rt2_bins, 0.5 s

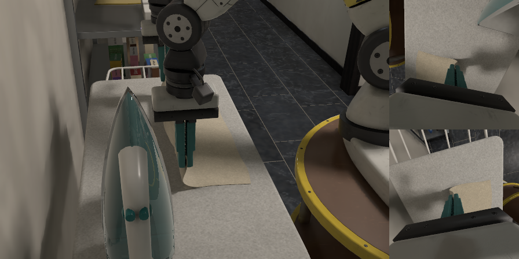R 505 -457 941, 0 0 -100, -100 0 0, 3. L 506 -77 940, 0 0 -100, 100 0 0, 3. Camera 595 588 1411, -14 -84 -52, -99 15 1

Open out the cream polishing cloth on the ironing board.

0 118 128 124 128 128 128 241 117 130 124 128 128 128 255
